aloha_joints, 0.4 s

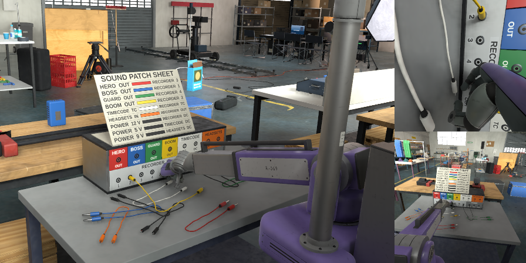R joints -10 75 191 -44 -27 -7, 855 57 28, 39 -62 -68, 85 53 0, 8, tips 17 29 104, 18 67 105, 6 36 87, -8 32 78, -18 32 70. Torso joints 654. Base. Camera -653 910 751, 81 -52 -28, -53 -85 4
[-0.175, 1.303, 0.191, -0.773, -0.465, -0.122, 0.08, 0.017, 0.029, 0.104, 0.018, 0.067, 0.105, 0.006, 0.036, 0.087, -0.008, 0.032, 0.078, -0.018, 0.032, 0.070, 0.654, 0.000, 0.000, 0.000]

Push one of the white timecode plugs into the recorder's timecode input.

[-0.197, 1.309, 0.223, -0.880, -0.564, 0.041, 0.08, 0.017, 0.029, 0.104, 0.017, 0.067, 0.105, 0.006, 0.036, 0.086, -0.008, 0.032, 0.077, -0.018, 0.032, 0.071, 0.654, 0.000, 0.000, 0.000]
